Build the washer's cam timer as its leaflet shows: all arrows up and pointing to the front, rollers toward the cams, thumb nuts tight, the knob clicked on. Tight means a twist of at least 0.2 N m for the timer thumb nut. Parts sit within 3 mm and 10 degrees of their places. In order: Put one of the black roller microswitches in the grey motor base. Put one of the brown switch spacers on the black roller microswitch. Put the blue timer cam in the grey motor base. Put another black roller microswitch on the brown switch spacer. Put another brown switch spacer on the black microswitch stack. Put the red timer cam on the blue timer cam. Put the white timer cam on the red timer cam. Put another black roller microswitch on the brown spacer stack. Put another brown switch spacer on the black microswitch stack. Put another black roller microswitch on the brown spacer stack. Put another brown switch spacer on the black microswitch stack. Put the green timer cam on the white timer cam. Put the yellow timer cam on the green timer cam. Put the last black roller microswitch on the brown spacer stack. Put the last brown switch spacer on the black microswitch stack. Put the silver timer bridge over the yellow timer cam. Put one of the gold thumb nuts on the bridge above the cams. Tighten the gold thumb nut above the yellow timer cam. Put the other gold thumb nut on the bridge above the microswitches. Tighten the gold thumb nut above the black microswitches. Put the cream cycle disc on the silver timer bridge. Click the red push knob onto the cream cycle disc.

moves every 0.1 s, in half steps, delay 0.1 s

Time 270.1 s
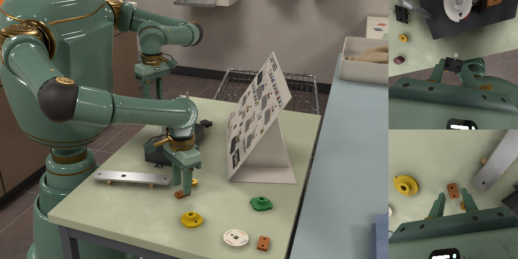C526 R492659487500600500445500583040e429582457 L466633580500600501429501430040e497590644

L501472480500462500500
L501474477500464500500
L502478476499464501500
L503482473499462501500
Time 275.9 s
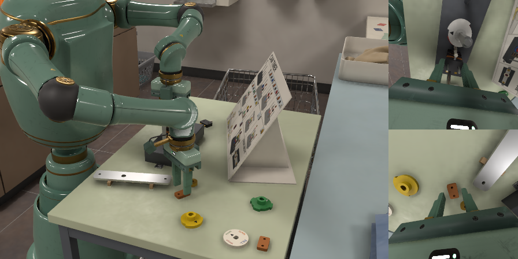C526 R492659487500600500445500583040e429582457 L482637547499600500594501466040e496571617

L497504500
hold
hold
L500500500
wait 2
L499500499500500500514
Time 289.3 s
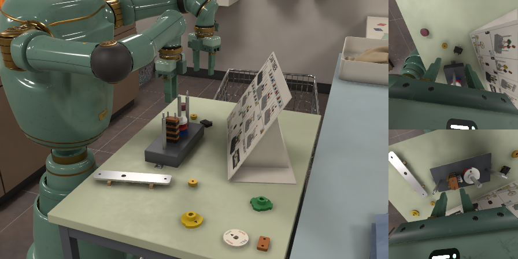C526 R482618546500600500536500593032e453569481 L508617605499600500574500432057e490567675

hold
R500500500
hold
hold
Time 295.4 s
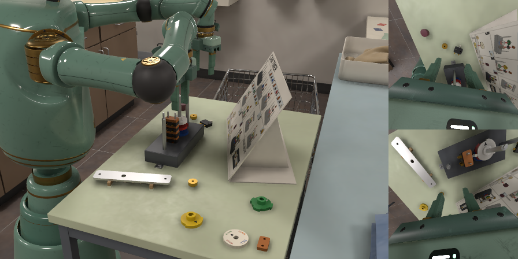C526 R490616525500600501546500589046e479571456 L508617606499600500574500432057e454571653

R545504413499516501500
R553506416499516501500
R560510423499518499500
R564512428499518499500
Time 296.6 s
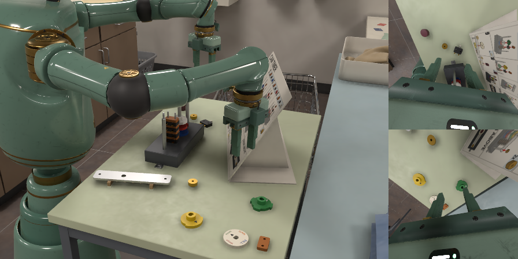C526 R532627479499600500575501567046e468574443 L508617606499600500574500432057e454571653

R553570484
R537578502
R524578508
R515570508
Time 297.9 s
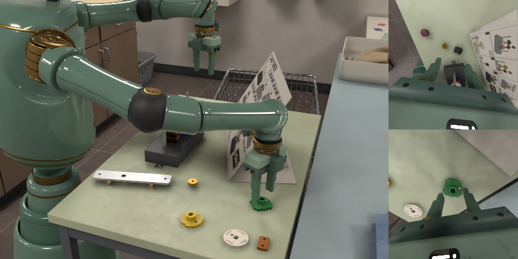C526 R544655476500600500575500566046e476587454 L508617606499600500574500432057e454571653

R499508501
R499510499
R497510500
R497510500
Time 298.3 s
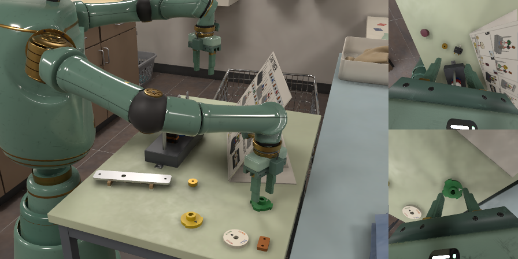C526 R544657476500600500575500566046e476588455 L508617606499600500574500432057e454571653

R499508501
R500508500
R500508500
R499508499
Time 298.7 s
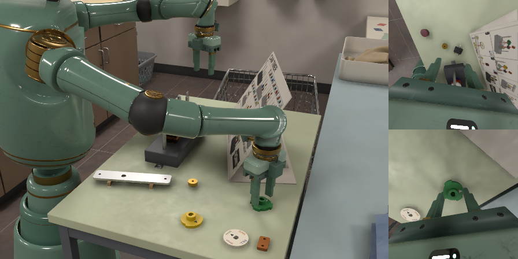C526 R544660476500600500575500566046e476589455 L508617606499600500574500432057e454571653

R499508499
R499506501
hold
R500500500
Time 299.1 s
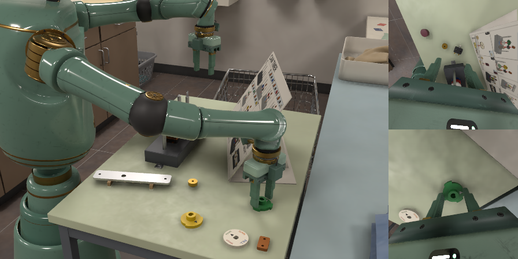C526 R544661476500600500575500566046e476590455 L508617606499600500574500432057e454571653

hold
hold
R499500501
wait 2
R499498499500500500466
hold
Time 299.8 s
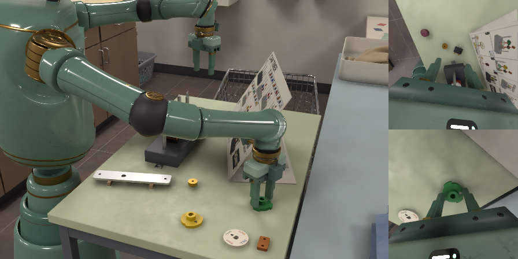C526 R544662476500600500575500566046e476590456 L508617606499600500574500432057e454571653

hold
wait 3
R499496501
R499492501
R500484500
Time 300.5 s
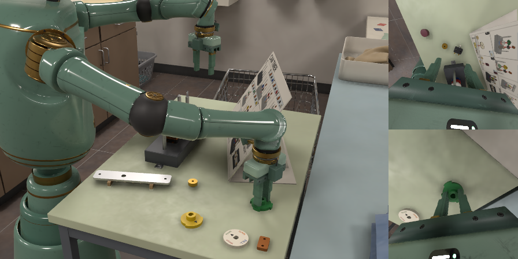C526 R544661476500600500575500566023e476590456 L508617606499600500574500432057e454571653

R499478499
R497472500
R496466498
R497456497500498500500
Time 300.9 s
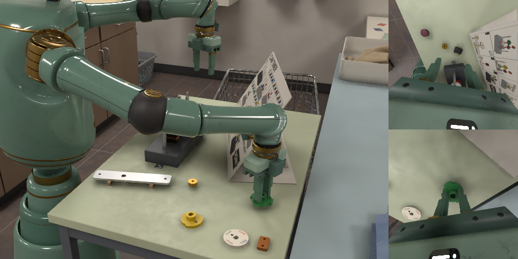C526 R543657476500600500575500566023e476588454 L508617606499600500574500432057e454571653

R496448498500494500500
R490442498500488500500
R486436497500482500500
R485430495500474500500
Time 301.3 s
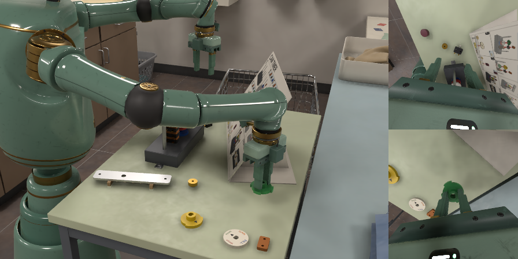C526 R542647476501600500572500569023e475582451 L508617606499600500574500432057e454571653

R479428495501468501500
R470430503500466503500
R461434514499464501500
R454444526500462500500
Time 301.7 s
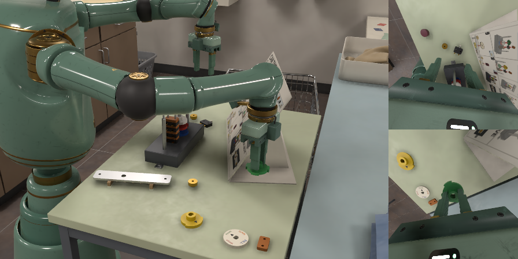C526 R538632475501600500555500583023e471575446 L508617606499600500574500432057e454571653

R449452536501462501500
R446462544500462503500
R444470549500462503500
R441476551501462501500
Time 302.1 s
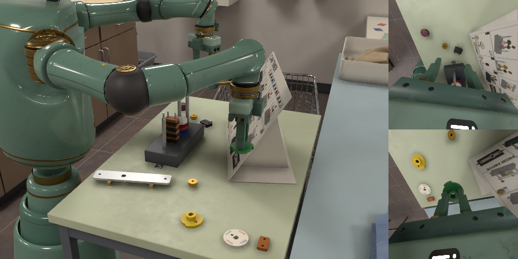C526 R528621483501600500529500596023e468571442 L508617606499600500574500432057e454571653

R443478553501462501500
R442480556500462500500
R444482557500462500500
R447482560501462501500
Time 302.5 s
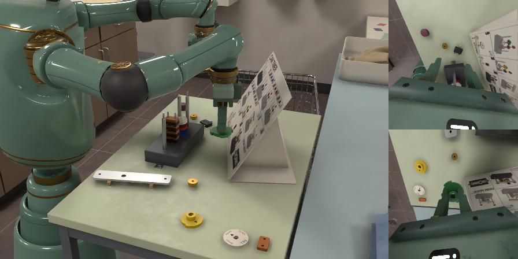C526 R516616494501600500501500600023e466569441 L508617606499600500574500432057e454571653

R448482561501462501500
R453484565501462501500
R456488568501462501500e527484532
R459490570500462500500
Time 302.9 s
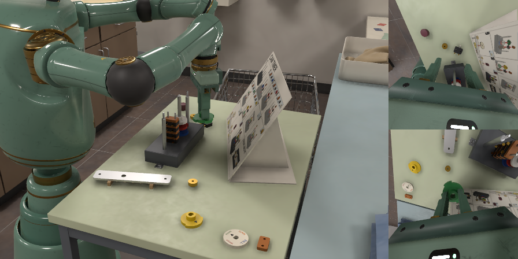C526 R505613507501600500473500596023e469567444 L508617606499600500574500432057e454571653

R462490573500462500500
R469494575501462501500
R471498575501464501500
R477498575500464500500
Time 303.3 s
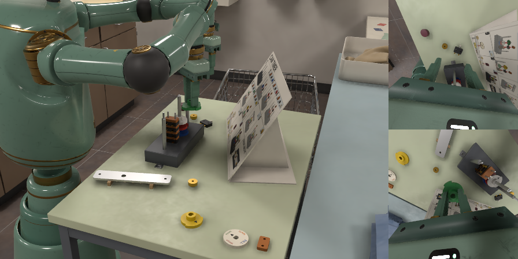C526 R497611523500600500447500585023e477564454 L508617606499600500574500432057e454571653

R481498577500462500500
R483498579501462501500
R481500580503462500500
R483502573501462499500
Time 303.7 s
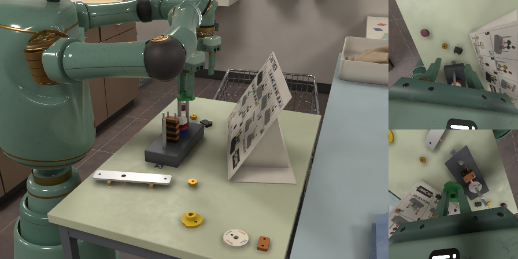C526 R493611540500600499425500566023e484562468 L508617606499600500574500432057e454571653

R486504565501464499500
R486506556500466500500
R487508550501466501500
R490510542503472500500
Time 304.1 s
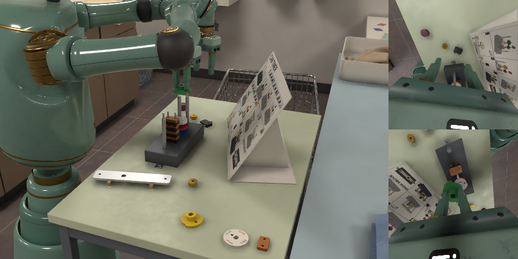C526 R490612554500600499410500543023e488561482 L508617606499600500574500432057e454571653

R492512532501478499500
R494514520500486500500
R495514510500492500500
R497512503
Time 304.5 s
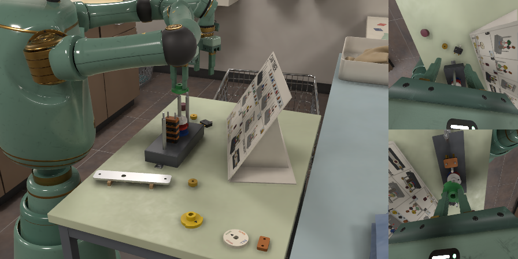C526 R488615561500600500404500527023e489562489 L508617606499600500574500432057e454571653

R499510499
hold
hold
hold
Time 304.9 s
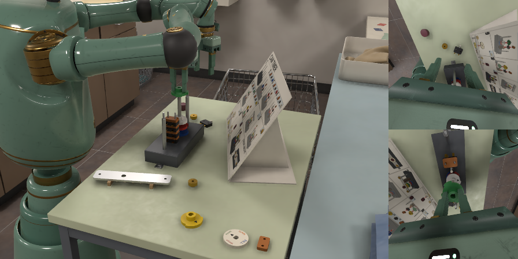C526 R488617562500600500403500526023e490563489 L508617606499600500574500432057e454571653

hold
R500500500
R500502500
R499504501
R499504501
R499504499
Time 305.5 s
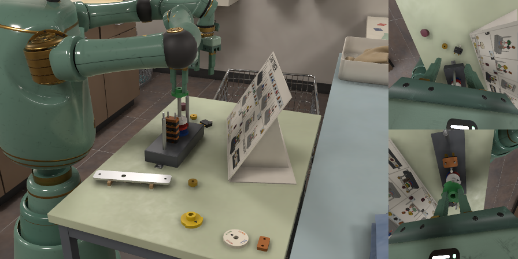C526 R488618562500600500403500526023e490563489 L508617606499600500574500432057e454571653

R499506499
R500506500
R499506501
R499506501
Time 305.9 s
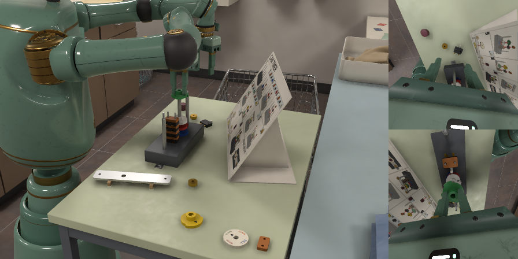C526 R488619562500600500403500526023e490564489 L508617606499600500574500432057e454571653

R500508500
R500510500
R499510501
R499510501
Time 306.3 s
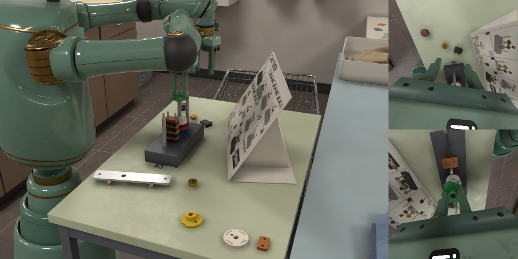C526 R488621562500600500403500526023e490565489 L508617606499600500574500432057e454571653

R500510500
R500510500
R500510500
R500510500
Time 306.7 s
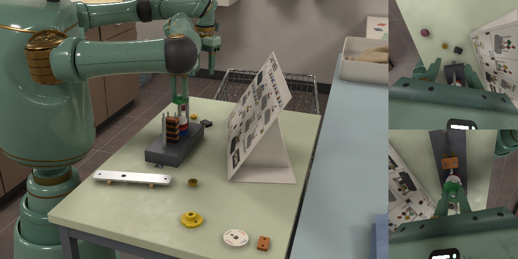C526 R488624562500600500403500526023e490567489 L508617606499600500574500432057e454571653

R500508500
R500508500
R501510501
R500510500
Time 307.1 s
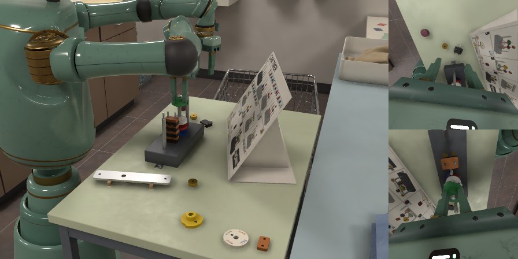C526 R488626562500600500403500526023e490568489 L508617606499600500574500432057e454571653

R500510500
R500510500
R501510501
R501510501
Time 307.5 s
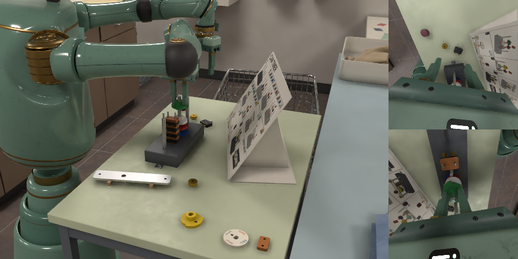C526 R488628562500600500403500526023e490570489 L508617606499600500574500432057e454571653

R500510500
R500510500
R500510500
R500510500
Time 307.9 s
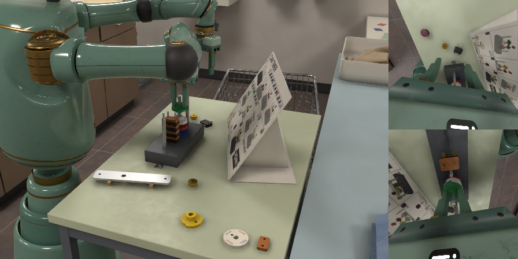C526 R488631562500600500403500526023e490571490 L508617606499600500574500432057e454571653

R500510500
R500510500
R500510500
R500510500
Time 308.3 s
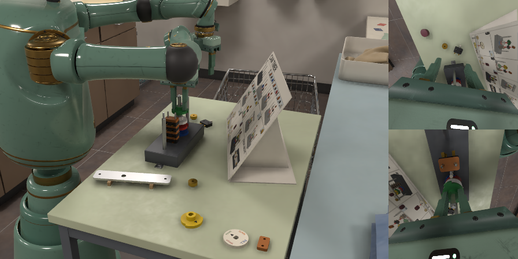C526 R488633562500600500403500526023e490572490 L508617606499600500574500432057e454571653

R500510500
R500510503
R500508503
R501506501
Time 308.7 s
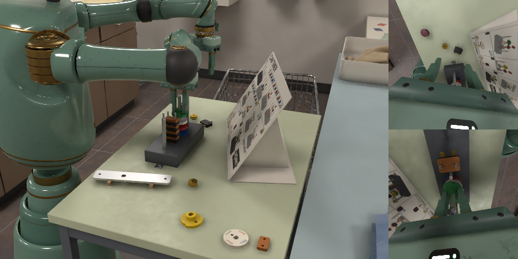C526 R488635562500600500403500526023e490574490 L508617606499600500574500432057e454571653

R501506501
R501504501
R501502501
hold
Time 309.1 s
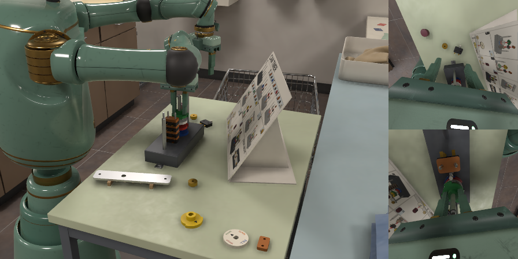C526 R488636562500600500403500526023e490574490 L508617606499600500574500432057e454571653

hold
R500500500500500500500
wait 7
R500500500500500500515
R500500500500500500513
hold
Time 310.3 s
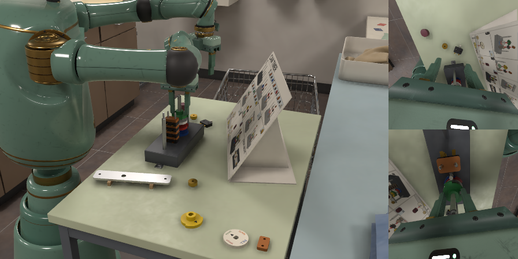C526 R488637562500600500403500526038e490575490 L508617606499600500574500432057e454571653

R497492500
R497480500
R500464500501500499500
R501450501
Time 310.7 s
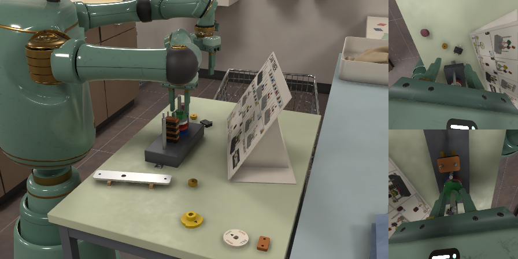C526 R488634562500600500403500526036e490574490 L508617606499600500574500432057e454571653

R499442501
R497440500
R499446499
R501460499
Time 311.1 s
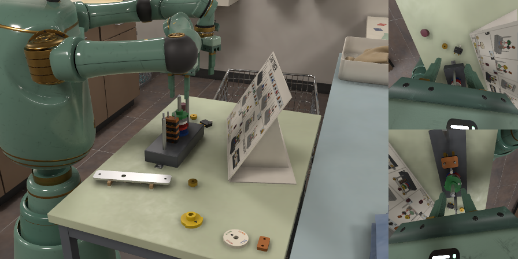C526 R488622562500600501403500526036e490566489 L508617606499600500574500432057e454571653

R499476499
hold
hold
R500498500500500500510
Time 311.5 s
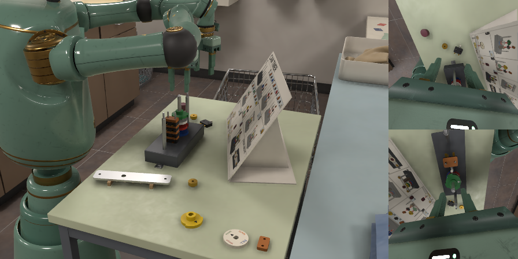C526 R488617562500600500403500526036e490563489 L508617606499600500574500432057e454571653

R500498494
R500498489
R501496477
R501494466
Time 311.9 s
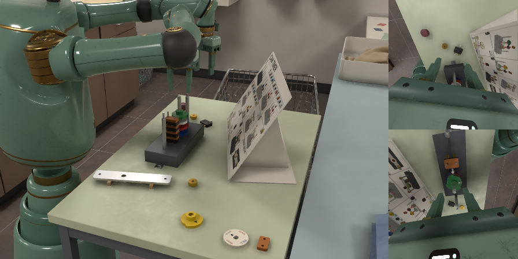C526 R488617560500600501403500526046e489563488 L508617606499600500574500432057e454571653

R503492453
R505492444499498501500
R504492431499490501500
R503494418500482500500
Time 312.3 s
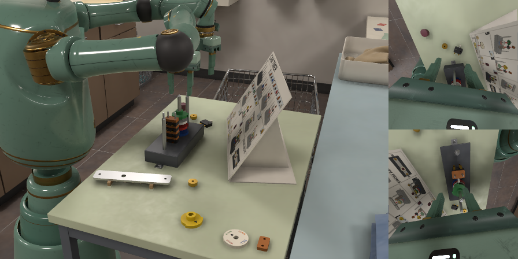C526 R489616549500600500403500524046e487562479 L508617606499600500574500432057e454571653

R507498407500478500500
R510502401499474499500
R508506403497472500500
R507508404499470501500
